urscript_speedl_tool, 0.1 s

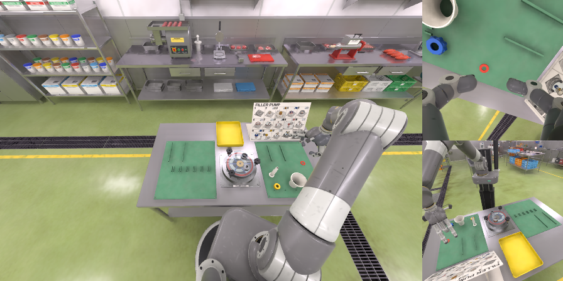R 596 733 487, 0 100 -1, -36 1 93, 43, tips 0 -35 161, 30 124 157, 0 31 160, -30 125 157. Base. Camera 911, 0 80 60, 100 0 0

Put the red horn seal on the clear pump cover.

speedl(in_tool([-0.132, -0.063, 0.117, -0.03, 0.02, 0.03]), a=5)
rq_move(178)
set_thumb([0.000, 0.004, -0.011])
set_index([0.000, 0.000, 0.000])
set_middle([0.000, 0.000, 0.000])
set_ring([0.000, 0.000, 0.000])
set_base([0.000, 0.000, 0.00])
